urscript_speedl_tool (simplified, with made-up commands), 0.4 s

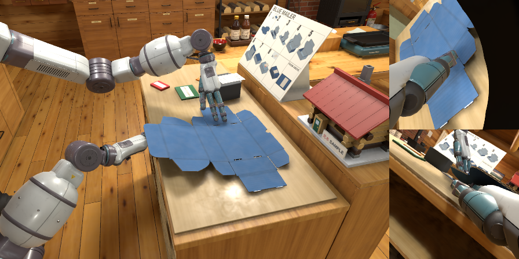R -161 651 737, 37 89 26, 73 -46 51, 35, tips 72 128 92, 38 177 119, 7 190 125. L 67 574 1017, 14 97 22, -26 -18 95, 30, tips 72 -128 92, 38 -173 125, 8 -185 131. Base. Camera 1388, 0 57 82, 100 1 0

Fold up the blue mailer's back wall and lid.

right: speedl(in_tool([0.000, 0.000, 0.000, 0.00, 0.00, 0.00]), a=5)
right: rq_move(180)
right: set_thumb([0.000, 0.000, 0.000])
right: set_index([0.000, 0.000, 0.000])
right: set_middle([-0.003, 0.000, 0.003])
left: speedl(in_tool([-0.043, 0.024, 0.029, 0.03, -0.02, 0.13]), a=5)
left: rq_move(182)
left: set_thumb([0.000, 0.000, 0.000])
left: set_index([0.000, 0.000, 0.000])
left: set_middle([-0.004, -0.010, -0.008])
set_base([0.000, 0.000, 0.000])
